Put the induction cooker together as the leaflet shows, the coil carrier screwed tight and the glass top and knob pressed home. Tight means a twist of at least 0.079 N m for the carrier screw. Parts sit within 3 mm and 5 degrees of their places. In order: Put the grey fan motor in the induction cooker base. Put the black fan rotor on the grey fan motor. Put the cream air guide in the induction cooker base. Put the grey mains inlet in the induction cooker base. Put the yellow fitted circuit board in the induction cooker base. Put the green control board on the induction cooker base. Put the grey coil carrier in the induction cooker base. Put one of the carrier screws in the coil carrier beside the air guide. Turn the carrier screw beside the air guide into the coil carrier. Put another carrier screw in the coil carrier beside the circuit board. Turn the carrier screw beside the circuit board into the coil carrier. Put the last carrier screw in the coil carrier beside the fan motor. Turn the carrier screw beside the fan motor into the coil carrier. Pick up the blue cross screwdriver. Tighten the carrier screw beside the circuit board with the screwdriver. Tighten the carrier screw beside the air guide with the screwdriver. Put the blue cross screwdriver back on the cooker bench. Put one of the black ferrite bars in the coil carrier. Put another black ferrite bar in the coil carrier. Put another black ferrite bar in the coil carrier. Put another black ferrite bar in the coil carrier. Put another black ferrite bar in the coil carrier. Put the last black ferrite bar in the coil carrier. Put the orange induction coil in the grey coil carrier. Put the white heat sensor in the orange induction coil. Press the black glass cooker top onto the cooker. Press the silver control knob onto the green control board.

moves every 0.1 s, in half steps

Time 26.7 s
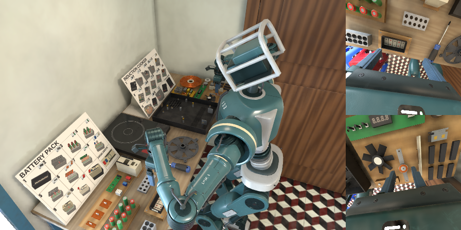C540 R562755618499600499536501593042e626673590 L475726423500600500539500592110e499683354

R500500500
hold
hold
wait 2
R502512500502500498492
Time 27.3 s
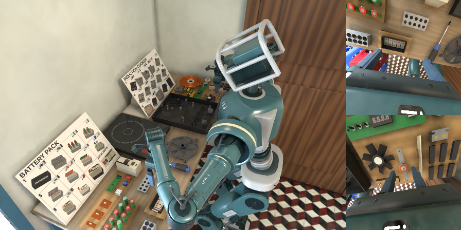C540 R562755618499600499536501593042e626673590 L475726423500600500539500592110e499683354

R504524499502498498500
R504532497
R504532497
R502526500
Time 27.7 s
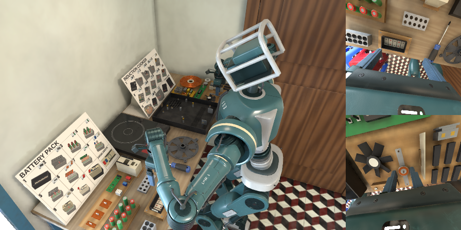C540 R562762618500600499535500594034e625674591 L475726424500600500539500592110e499683354

R502520500
R500512500
hold
hold
